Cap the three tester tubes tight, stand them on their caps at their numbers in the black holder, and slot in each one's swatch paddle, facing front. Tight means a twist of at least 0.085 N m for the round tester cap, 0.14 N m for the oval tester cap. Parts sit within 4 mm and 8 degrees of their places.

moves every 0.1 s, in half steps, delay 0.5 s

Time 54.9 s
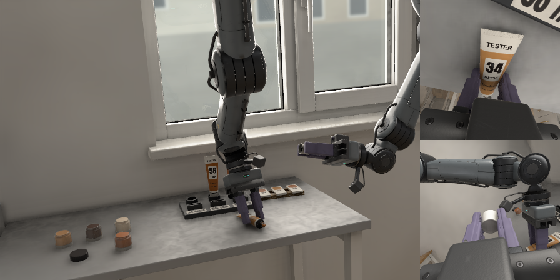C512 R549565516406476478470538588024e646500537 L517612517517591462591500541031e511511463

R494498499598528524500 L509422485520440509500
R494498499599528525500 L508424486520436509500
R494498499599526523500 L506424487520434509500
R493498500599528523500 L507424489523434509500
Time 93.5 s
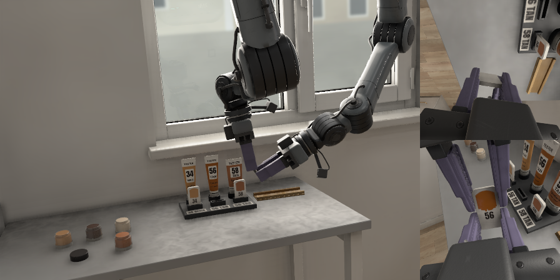C512 R522583525413549499500501600033e625500563 L518578525516599499500501600033e522510441

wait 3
R506496501 L489504502501504502500
R514490500 L473514505504508502500
R527484502 L461520513506520506500
R538480500 L464518525511542514500
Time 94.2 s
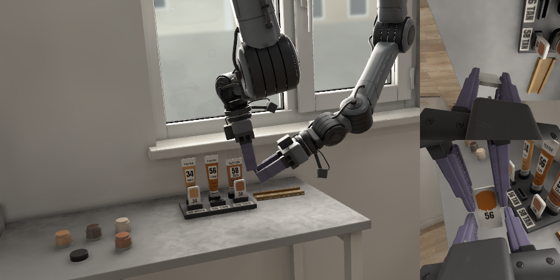C512 R522583525413549499500501600044e625500563 L518578525516599499500501600033e522510440

R542472499500500500531 L462514533516558521500
R542464499 L463512535517562520500
R545456500 L465512538517562520500
R549448500e542464521 L468510539517564520500
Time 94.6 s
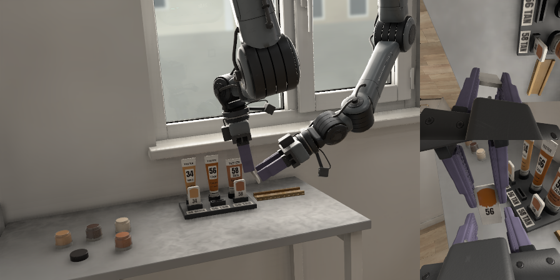C512 R523582525413549499500501600044e626499563 L515579526515599500503500600033e523509441

R547448499 L468510539517564520500
R542452499 L467512537519562519500e456502494
R535460499 L467512537519562519500e452502495
R526468500 L469512536517562520500e455500500
